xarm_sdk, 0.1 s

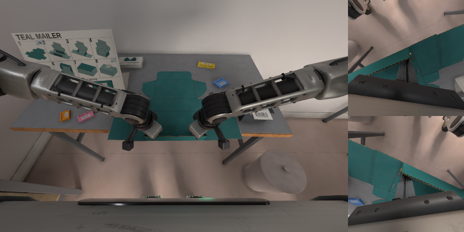R 345 -104 64, 20 0 -98, -61 78 -13, 2. L 344 95 62, 20 0 -98, 60 79 12, 2. Base. Head 0 56. Camera 111 0 519, 56 0 -83, 0 -100 0
right.set_servo_cartesian([345.1, -104.4, 64.4, -172.7, 9.0, -140.6])
right.set_gripper_position(16)
left.set_servo_cartesian([343.6, 95.0, 62.4, 172.7, 9.0, 141.8])
left.set_gripper_position(16)
base.move(0.0, 0.0, 0.0)
head.move(-0.1, 56.1)

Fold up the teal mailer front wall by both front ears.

right.set_servo_cartesian([344.1, -102.4, 64.4, -172.3, 8.7, -138.1])
right.set_gripper_position(0)
left.set_servo_cartesian([342.6, 93.1, 62.4, 172.7, 9.0, 139.3])
left.set_gripper_position(0)
